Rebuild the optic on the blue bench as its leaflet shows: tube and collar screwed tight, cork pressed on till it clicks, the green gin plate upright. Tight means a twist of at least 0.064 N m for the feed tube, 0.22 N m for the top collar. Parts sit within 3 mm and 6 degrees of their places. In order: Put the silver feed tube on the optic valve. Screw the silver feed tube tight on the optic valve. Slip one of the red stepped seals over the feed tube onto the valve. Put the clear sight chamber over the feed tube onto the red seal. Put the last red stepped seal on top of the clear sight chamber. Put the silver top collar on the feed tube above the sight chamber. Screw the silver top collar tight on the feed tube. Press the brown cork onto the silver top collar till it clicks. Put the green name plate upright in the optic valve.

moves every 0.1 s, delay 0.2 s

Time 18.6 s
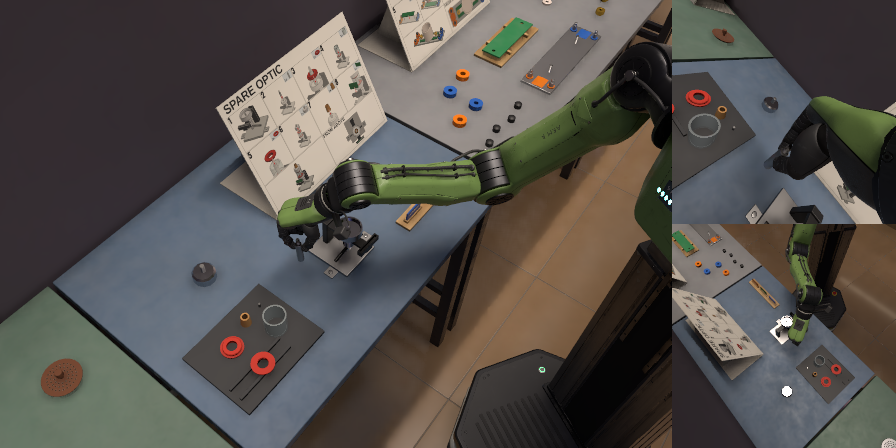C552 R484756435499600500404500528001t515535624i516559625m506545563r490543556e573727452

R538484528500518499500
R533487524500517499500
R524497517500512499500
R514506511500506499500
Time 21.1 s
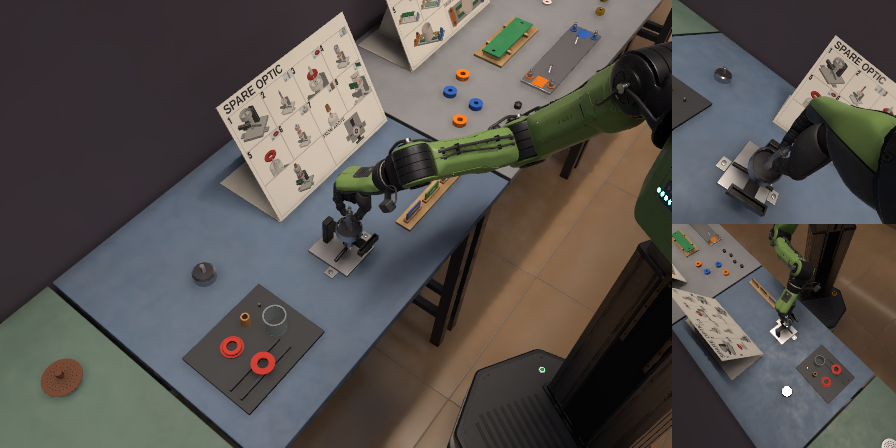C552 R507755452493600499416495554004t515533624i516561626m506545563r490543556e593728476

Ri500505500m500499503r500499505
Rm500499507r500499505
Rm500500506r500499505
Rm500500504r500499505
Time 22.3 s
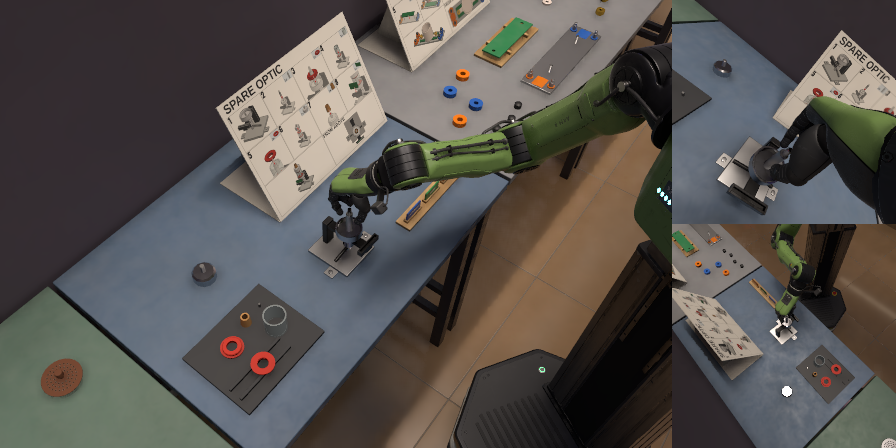C552 R506756451500600500417500555015t515525624i515568626m507543573r490541566e590729472

Rt500505500i500495500
hold
Ri500494500
Rt500504500i500494500
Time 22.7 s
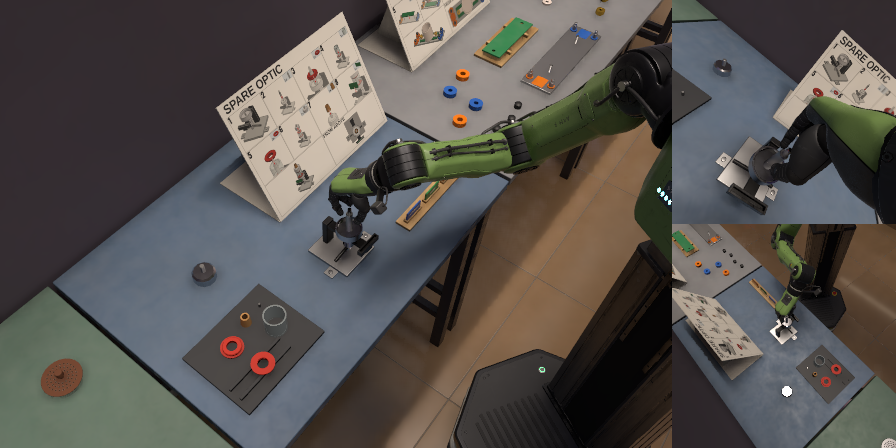C552 R506756451500600500417500555012t515528624i515565626m507543574r490541566e590729472

Rt500504500i500494500
Rt500504500i501494500
Rt500499500i501494500
Rt500503499i500496499
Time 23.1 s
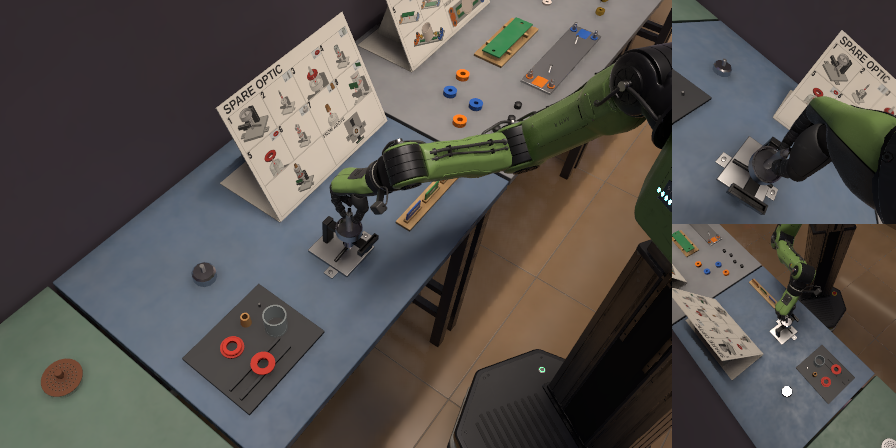C552 R506756451500600500417500555004t515532625i516559626m507543574r490541566e590729472

Rt501509497i501491496m500500499r500500499
Rt501515496i502487495m500500497r500500497
Rt501516495i502486494
Rm500500497r500500497
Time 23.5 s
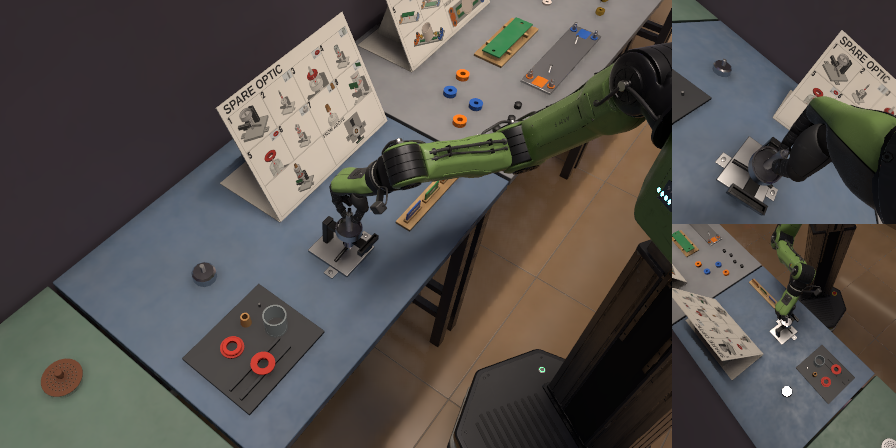C552 R506756452500600500417500555003t515532624i516556626m507543573r490541565e590729472

Rm500500497r500500497
Rm500500497
Rm500500497r500500497
hold
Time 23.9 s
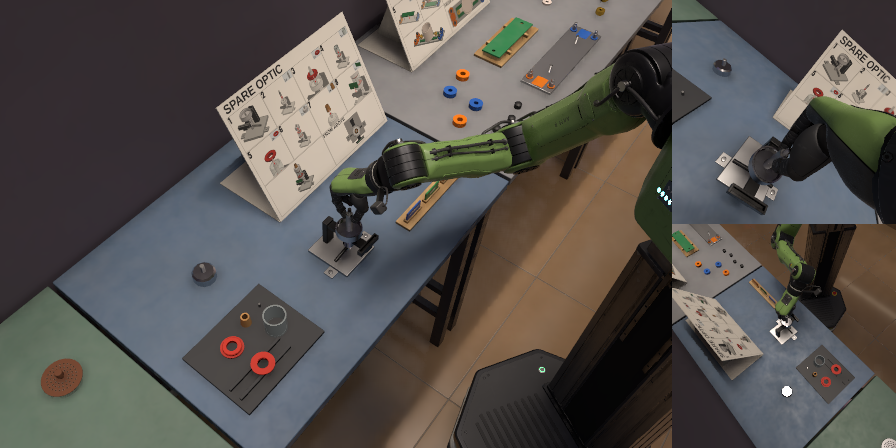C552 R506756452500600500417500555002t515533624i516556625m507543569r490541561e590729472

Rm500500497r500501497
hold
Rm500500497r500501498
hold
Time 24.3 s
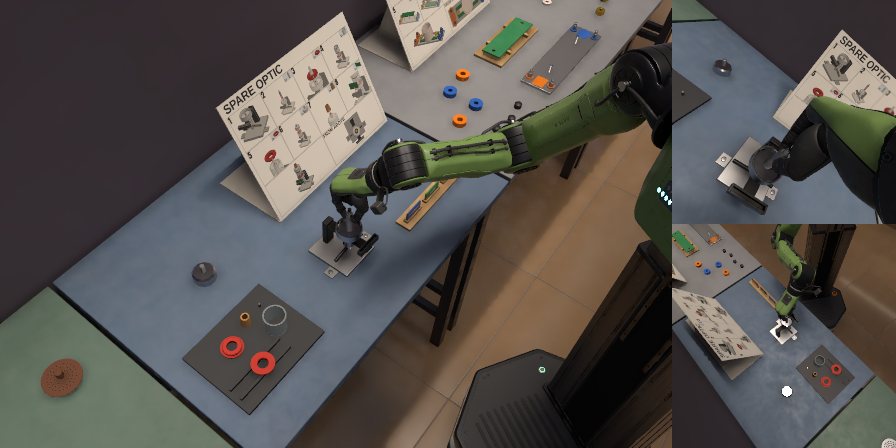C552 R506756451500600500417500555002t515533624i516556625m507544566r490541558e590729472

hold
Rm500501499r500501499
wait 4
Rt501508497i501493497m500500501r500500501
Rt500496500i500504500m500500502r500499502
Rt498495500i501504500m500500503r500499503
Rt495497500i505503500
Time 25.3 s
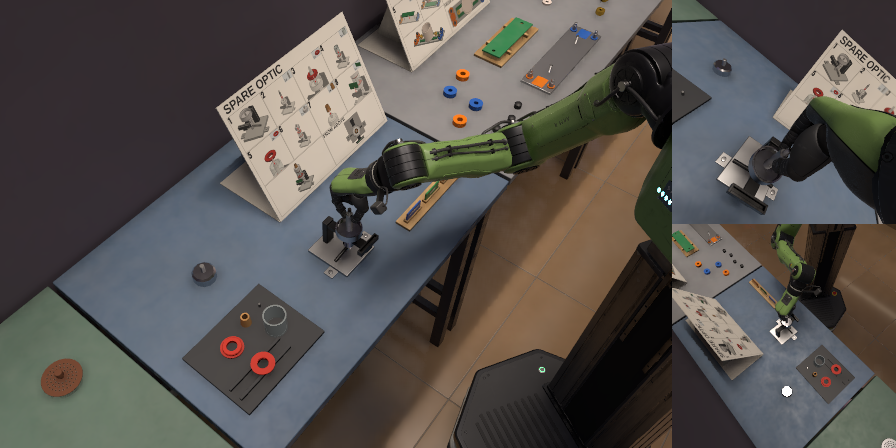C552 R506756451500600500417500555003t515532624i516557625m507545564r490543556e590729472

Rt491502500i509499500m500500502r500500502
Rt490505500i510496500m500500502
Rt493507500i506494500r500500501
Rt501508500i500492499m500500502r500500501
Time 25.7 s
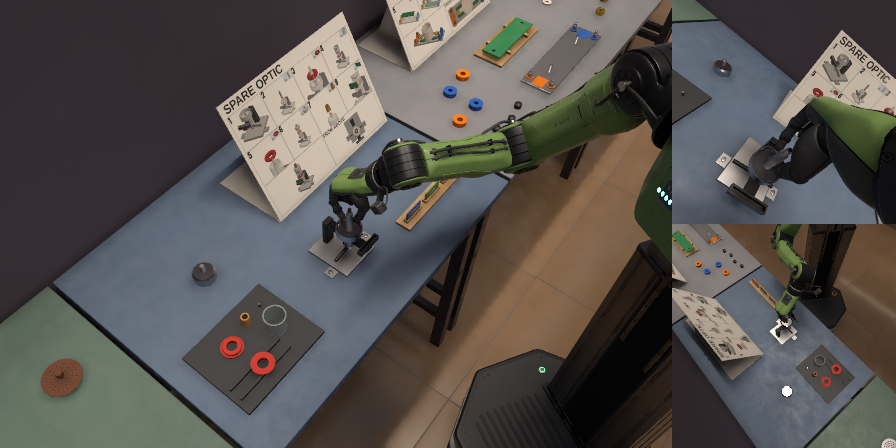C552 R506756451500600500417500555007t508530624i523559625m507545567r490542559e590729472

Rt508512499i495488497
Rt512513497i494486495r500500501
Rt512508498i495490496
Rt512508498
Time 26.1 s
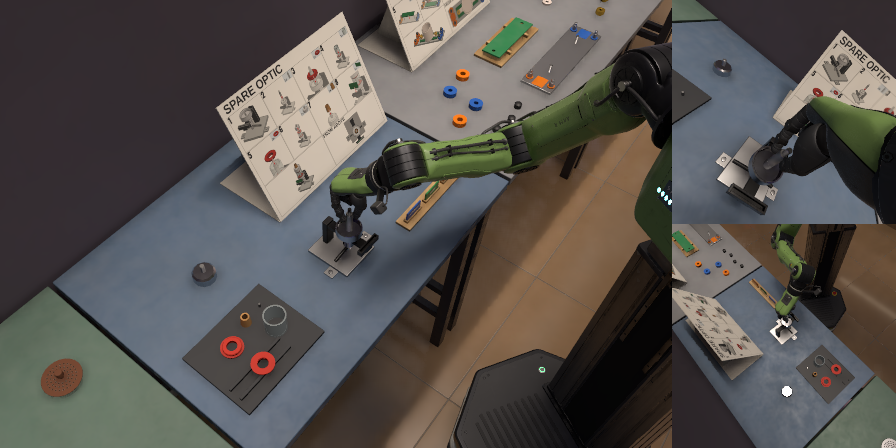C552 R506756451500600500417500555000t506537624i525552625m507544569r490542560e590729472

hold
Rt512511497i496489495m500500501
Rt512512496i496488494r500499501
Rt512513495
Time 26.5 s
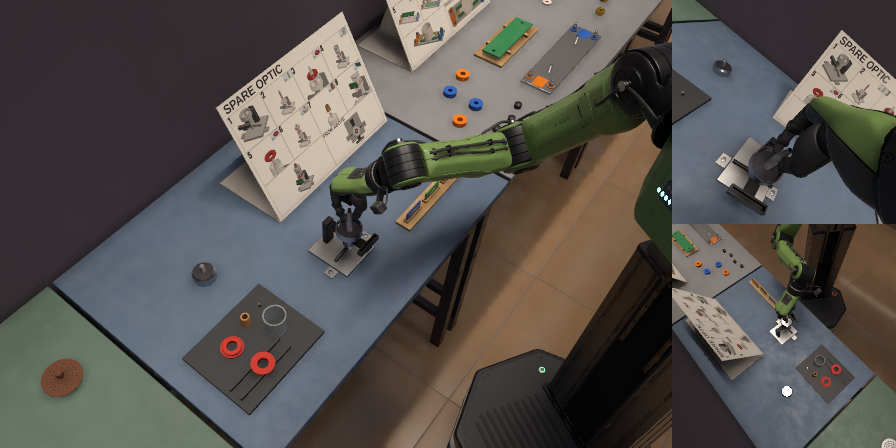C552 R506756452500600500417500555000t507536624i523553626m507545569r490542561e590729472

Rt511515495
Ri500486494
Rt508516494i500485494
Rt504499500i498501500
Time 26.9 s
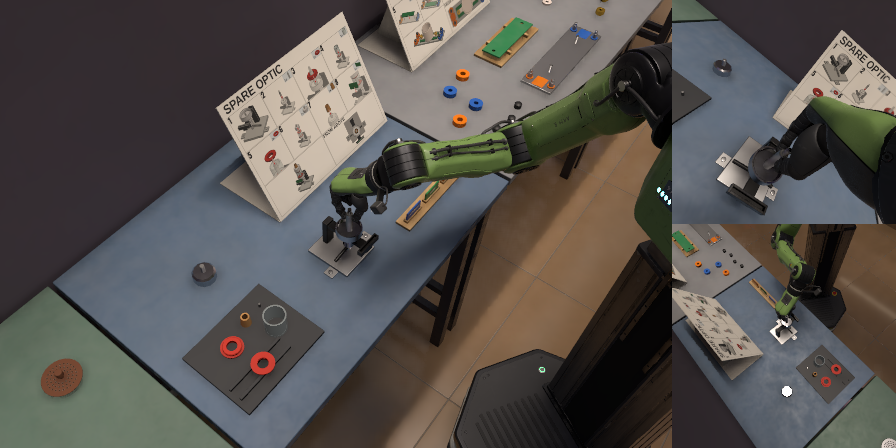C552 R506756452500600500417500555002t512533625i518556626m507545570r490541562e590729472

Rt503496500i498504500
Rt502496500i499505500
Rt497498500i502503500
Rt492500500i508500500
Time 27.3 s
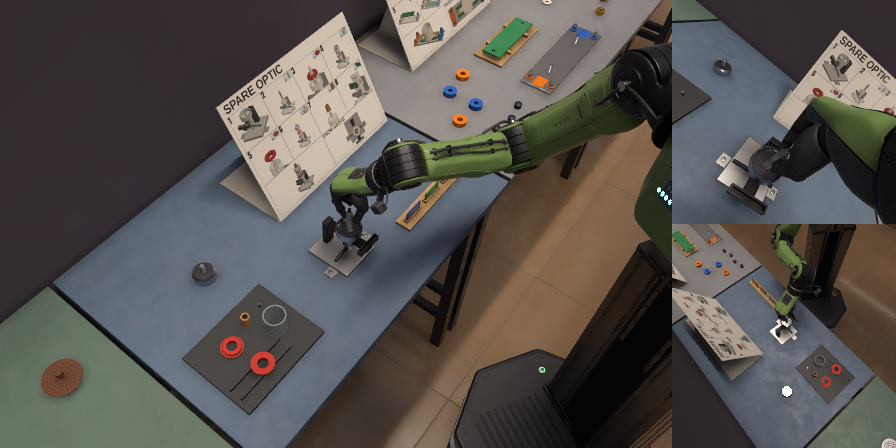C552 R506756452500600500417500555006t516530625i516559626m507545570r490541562e590729472

Rt489504500i511496500
Rt490506500i509495500
Rt497508499i503493499
Rt505511498i496489497
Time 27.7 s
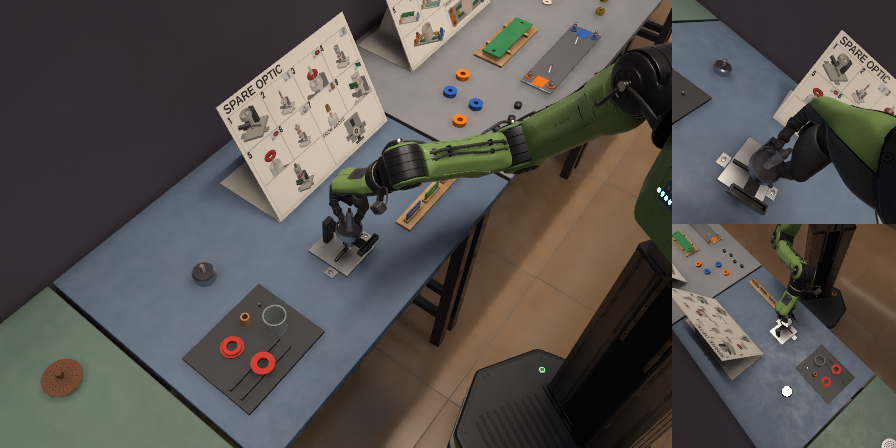C552 R506756451500600500417500555005t506531625i525558626m507545570r490541562e590729472

Rt511513497i493486495
Rt513508499
Ri496490497
Rt512509498i497490496
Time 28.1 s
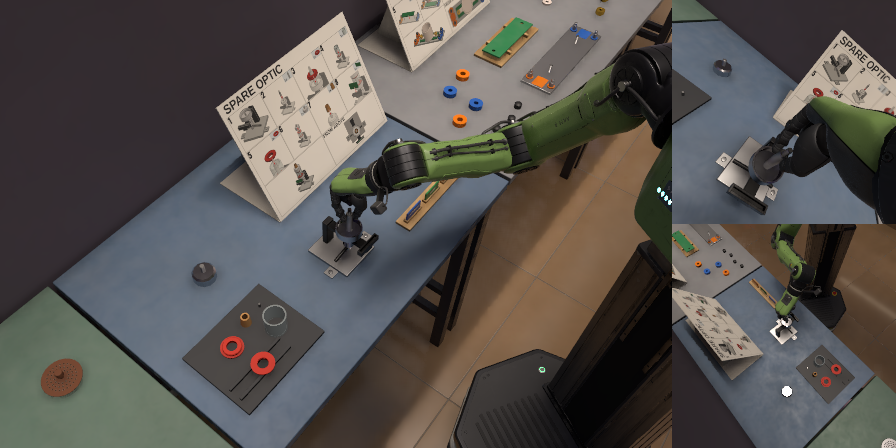C552 R506756451500600500417500555000t506537624i524553625m507545570r490541562e590729472

Rt512511497i497489495
Rt511512496i497488494
Rt511513495
Rt510515495i498486494
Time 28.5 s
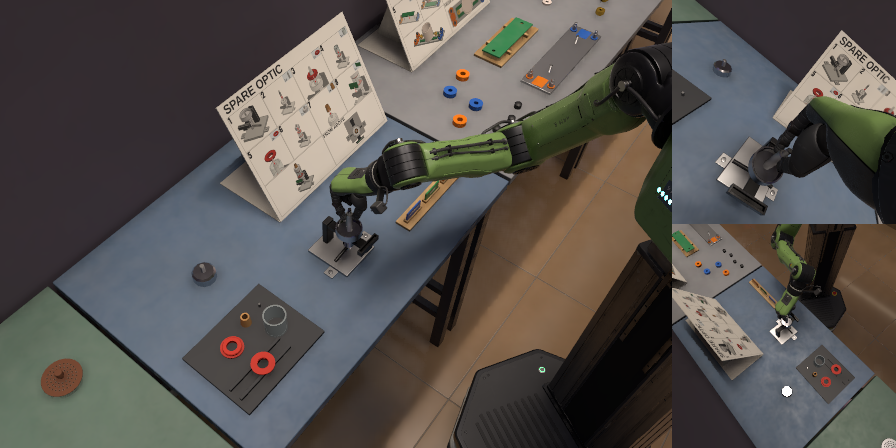C552 R506756452500600500417500555000t509535625i521555626m507545570r490541562e590729472

Rt509516494
hold
Rt502500499i500501500
Rt502497500i500503500
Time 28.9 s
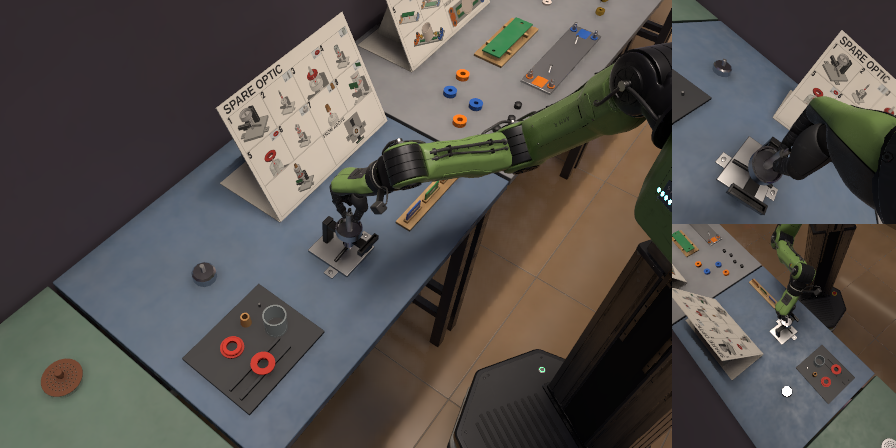C552 R506756452500600500417500555002t514533625i516556626m507545570r490541562e590729472

Rt501496500i499505500
Rt499497500i501503500
Rt494499500i506501500
Rt490503500i510497500
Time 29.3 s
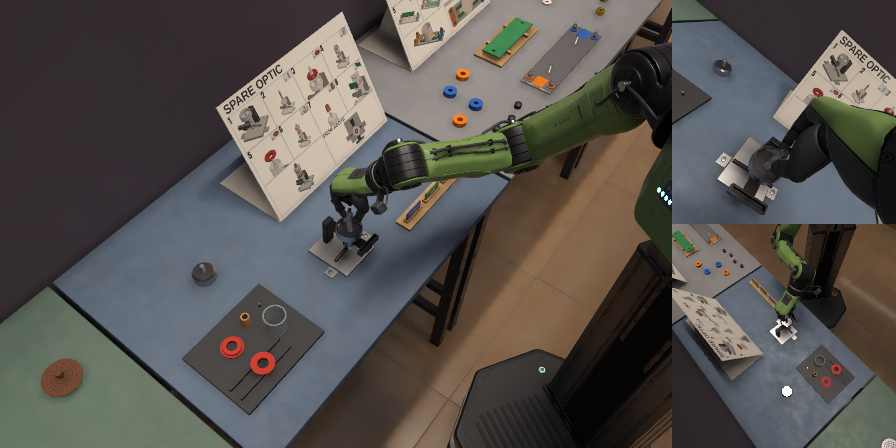C552 R506756451500600500417500555008t516529624i516560626m507545570r490541562e590729472

Rt489506500i510495500
Rt493507499i505494499
Rt502509499i499491498
Rt509512498i494487496
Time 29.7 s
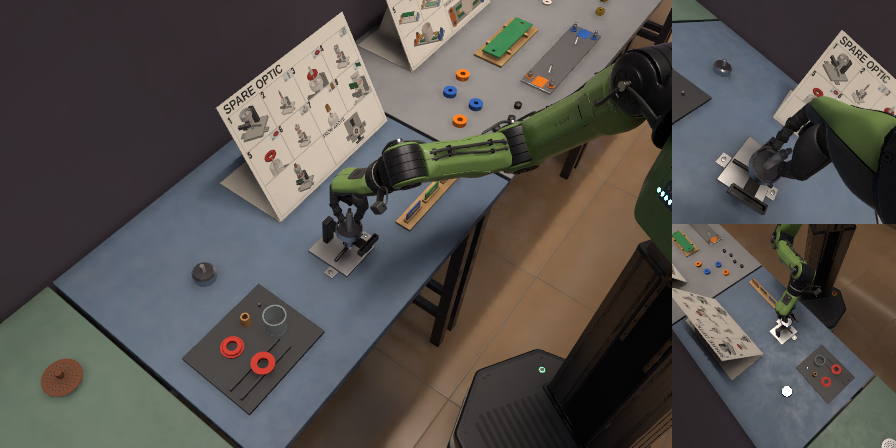C552 R506756451500600500417500555003t505532625i527557626m507545570r490541562e590729472

Rt512513497i494486495
Rt512508499i495490497
Rt512509498i496490496
Rt512510498i496490495
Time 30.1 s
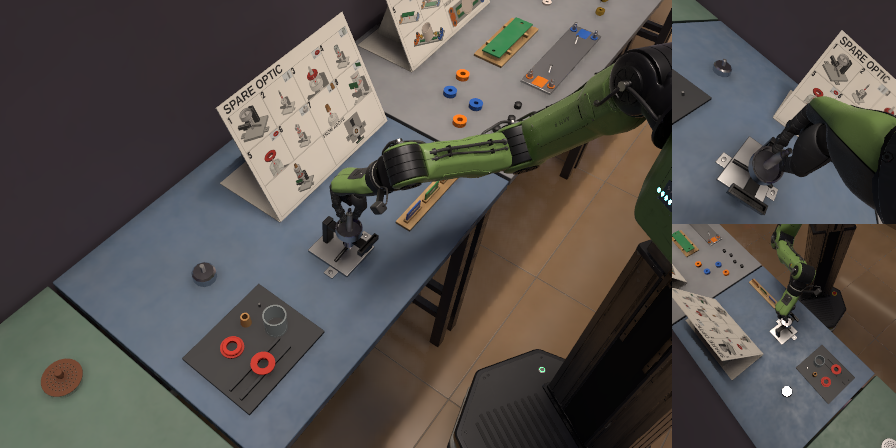C552 R506756451500600500417500555000t506537624i524552626m507545570r490541562e590729472

Rt512511496
Rt512512496i497488494
Rt512514495i498487494
hold
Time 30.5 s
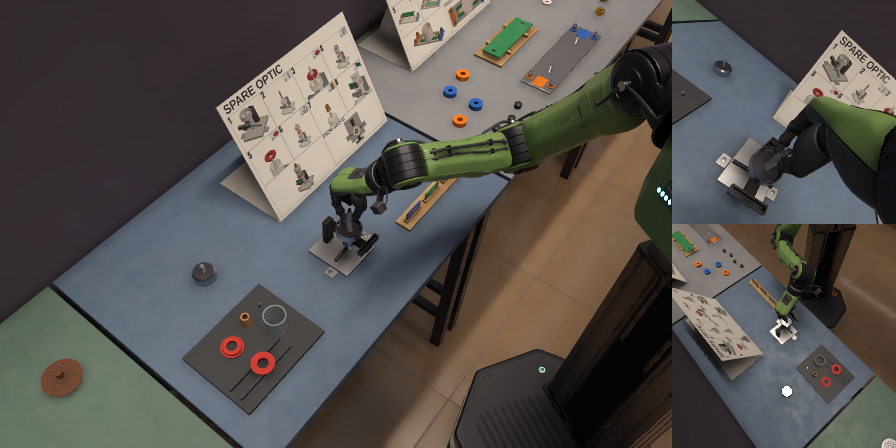C552 R506756451500600500417500555000t509535625i521555626m507545570r490541562e590729472

Rt508516494i500485494
hold
Rt503498500i498502500
Rt502496500i498505500
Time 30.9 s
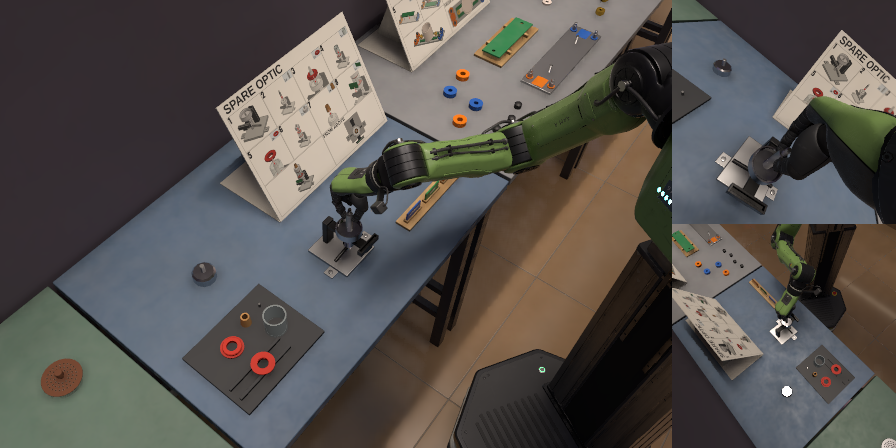C552 R506756452500600500417500555002t514533625i517556626m507545570r490541562e590729472

Rt501496500i499505500
Rt496498500i503502500
Rt491501500i508499500
Rt489505500i511495500
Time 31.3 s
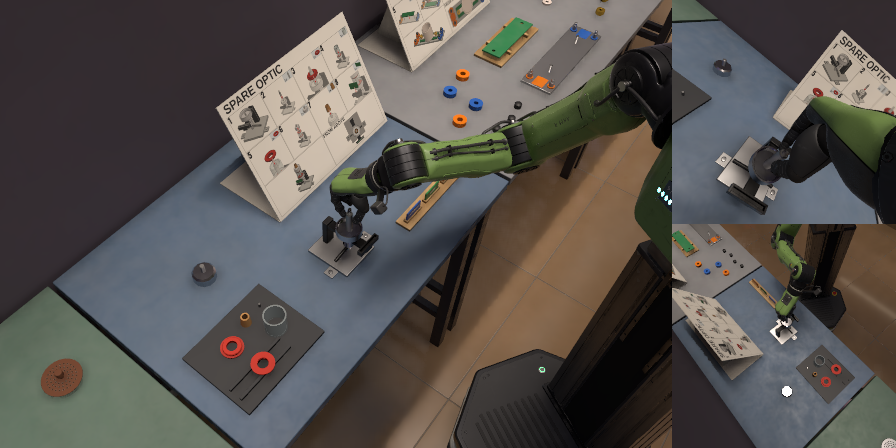C552 R506756451500600500417500555008t515529625i516560626m507545570r490541562e590729472

Rt491506499i508494499
Rt499508499i502492498
Rt507511499i496489497
Rt512513498i494486496
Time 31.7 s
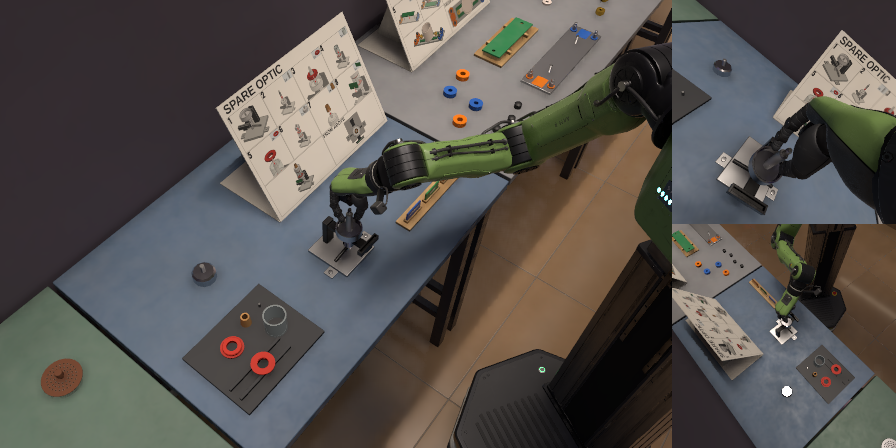C552 R506756451500600500417500555000t504535624i527554625m507545570r490541562e590729472

Rt513508499i495490497
Rt512508498i495490496
Rt512509497
Rt512511497i496489495
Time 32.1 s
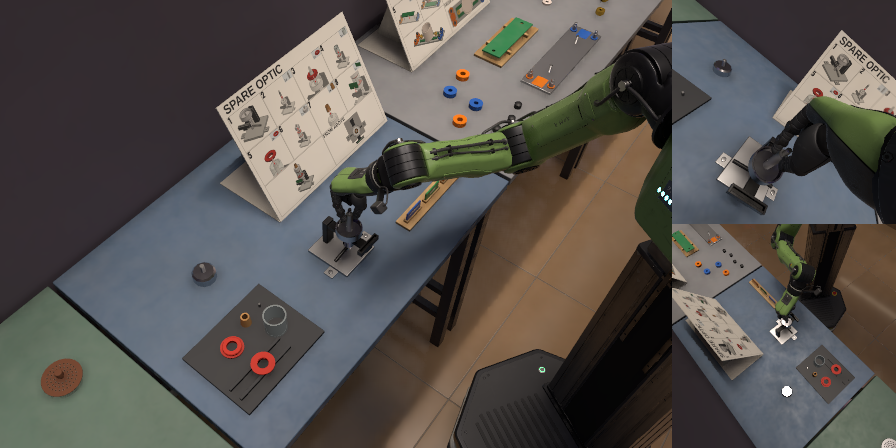C552 R506756451500600500417500555000t507537625i524552626m507545570r490541562e590729472

Rt512513496i497488494
Rt512514495i497488494
Ri498487494
Rt510516494i499486494
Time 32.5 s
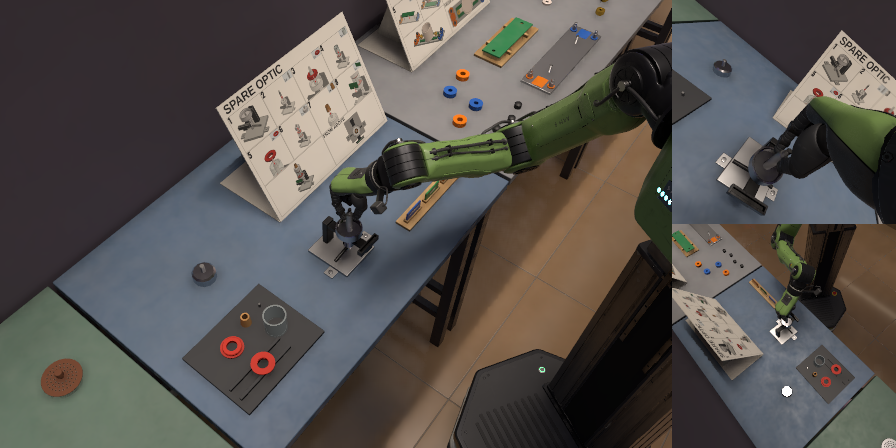C552 R506756451500600500417500555000t509534625i521555626m507545570r490541562e590729472

hold
Rt503500500i498501500
Rt502497500i498504500
Rt502496500i498505500
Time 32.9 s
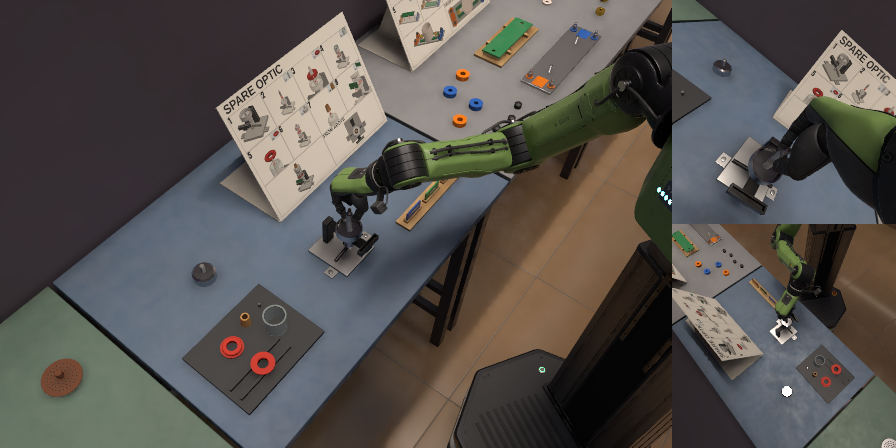C552 R506756452500600500417500555002t514533624i518556626m507545570r490541562e590729472

Rt498497499i501503499
Rt493499500i506500500
Rt489503500i510497500
Rt489506500i510495500
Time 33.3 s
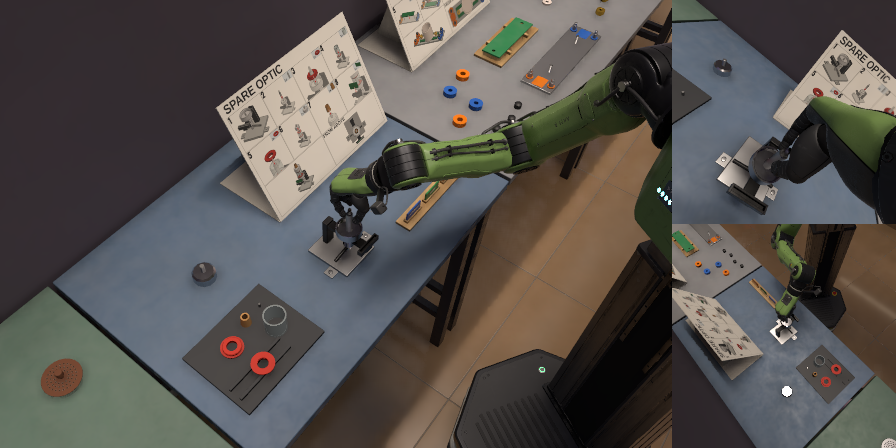C552 R506756451500600500417500555008t514529624i517560625m507545570r490541562e590729472

Rt496507499i505493499
Rt504510499i498490498
Rt511513498i494486496
Rt511513498i494486495
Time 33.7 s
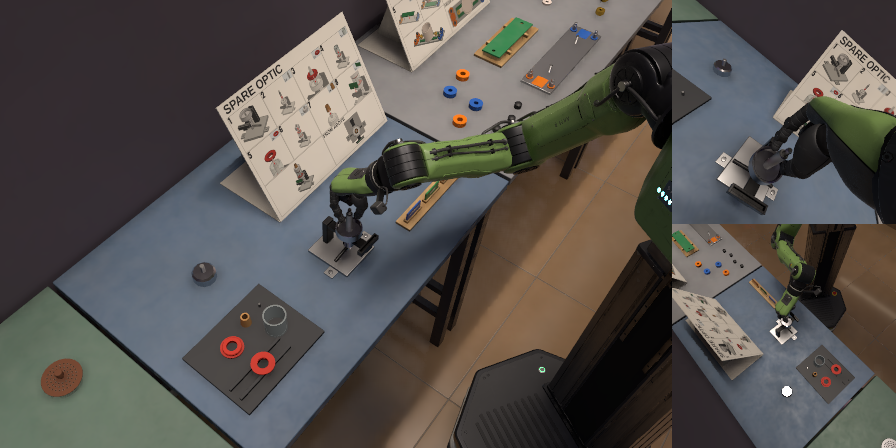C552 R506756451500600500417500555000t504535624i527554625m507545570r490541562e590729472

Rt512508499i495490496
Rt512509498
Rt512510497i495490495
Rt512511496
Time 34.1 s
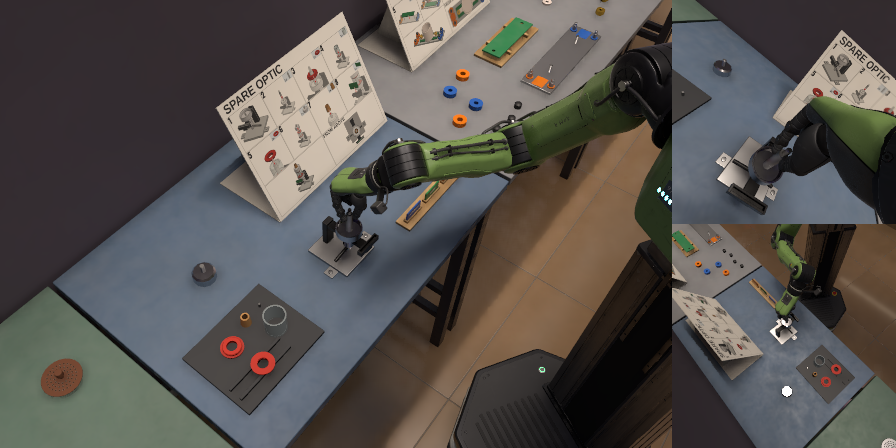C552 R506756451500600500417500555000t507537625i524552626m507545570r490541562e590729472

Rt512513495i497488494
hold
Rt511515495i498486494
hold
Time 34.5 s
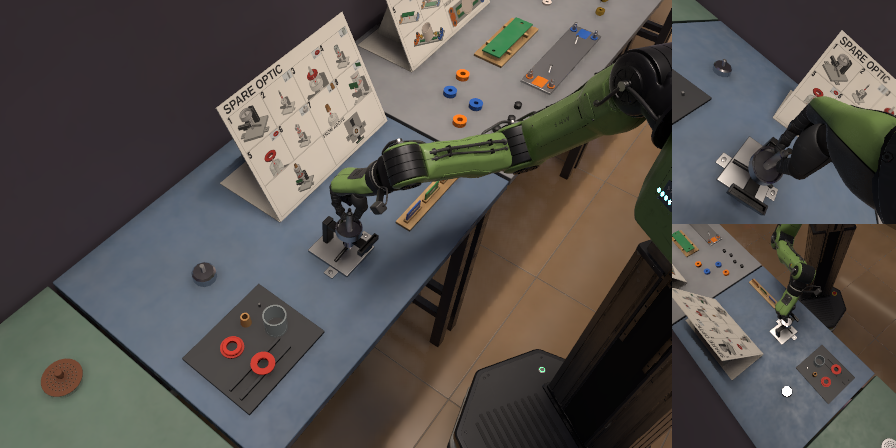C552 R506756451500600500417500555001t510534624i520555626m507545570r490541562e590729472

hold
Rt502498500i499502500
Rt501495500i499505500
Rt499496499i500505499
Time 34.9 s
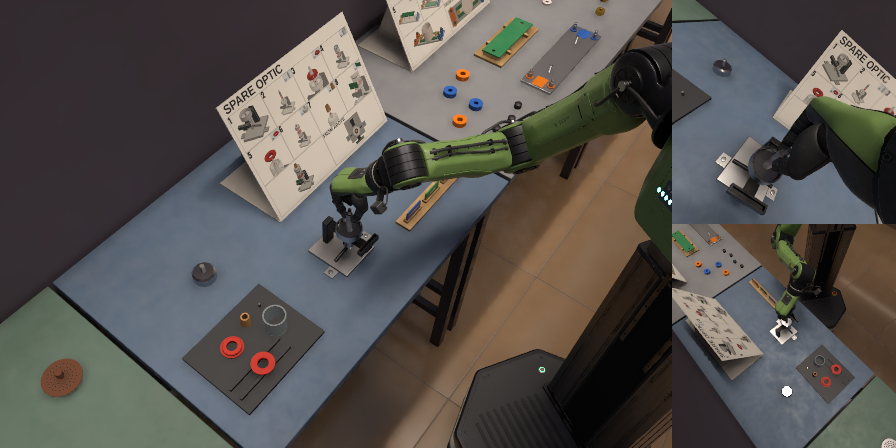C552 R506756452500600500417500555003t515533625i516556626m507545570r490541562e590729472

Rt495498500i504502500
Rt490502500i509499500
Rt489505500i511495500
Rt493507500i507494500
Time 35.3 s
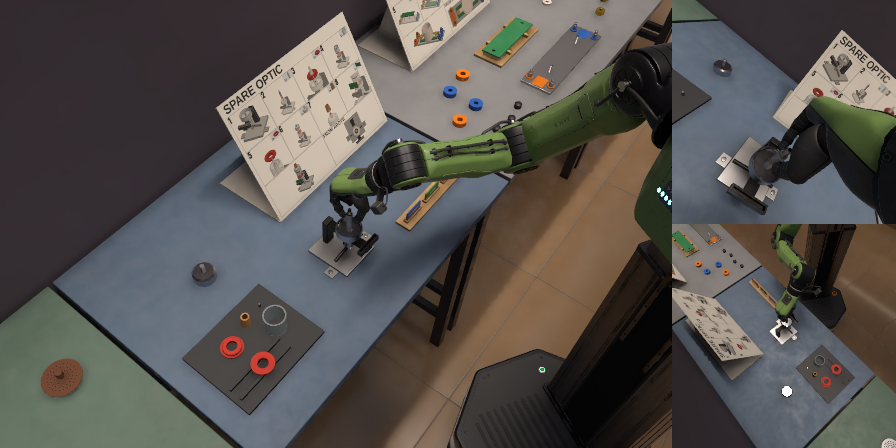C552 R506756451500600500417500555009t512529624i518561625m507545570r490541562e590729472

Rt501509499i501492499
Rt508512498i495488496
Rt511513497i493485495
Rt512508499i495490497
